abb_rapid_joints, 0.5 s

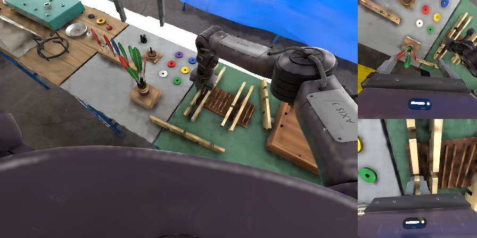R joints 80 -1 -108 45 -70 5 160, 573 -21 28, 0 0 -100, -37 -93 0, 12. L joints 131 23 -126 75 -84 40 132, 564 198 364, 0 0 -100, 0 -100 0, 110. Torso joints 812. Base. Camera 118 11 655, 42 7 -91, 17 -99 0
T_ROB_R: MoveAbsJ [79.9,-1.3,-108.0,44.7,-70.2,5.1,160.1], vmax, fine, tool0;
T_ROB_R: g_MoveTo 11.7;
T_ROB_L: MoveAbsJ [131.0,22.8,-126.4,75.2,-83.7,40.2,132.4], vmax, fine, tool0;
T_ROB_L: g_MoveTo 110.0;
Set_torso [812.5];
Set_base [0.0,0.0,0.0];

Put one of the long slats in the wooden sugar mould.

T_ROB_R: MoveAbsJ [87.4,3.5,-106.0,54.9,-75.1,6.9,162.9], vmax, fine, tool0;
T_ROB_R: g_MoveTo 0.0;
T_ROB_L: MoveAbsJ [131.1,22.7,-126.4,75.2,-83.8,40.2,132.4], vmax, fine, tool0;
Set_base [0.0,-0.2,0.0];
